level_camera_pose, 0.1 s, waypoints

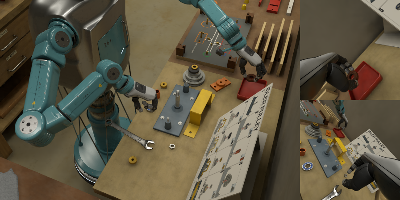R -50 883 747, 0 100 0, 100 0 -7, 11, tips 15 28 124, 15 65 125, 6 43 74. L 376 953 969, 12 99 -8, -84 14 52, 31, tips 15 -25 124, 24 -70 125, 6 -73 125. Base. Camera 1899, -3 74 67, 100 4 0
R488721437500600500600500493011t500500500i500500500m500500500 L594738492512599492416514552031t500500500i500500500m500500500 B500500500

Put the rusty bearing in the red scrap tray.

R488721437500600500600500494012i500500501 L599739490514599492416516552016t502483496i498510498m500508498
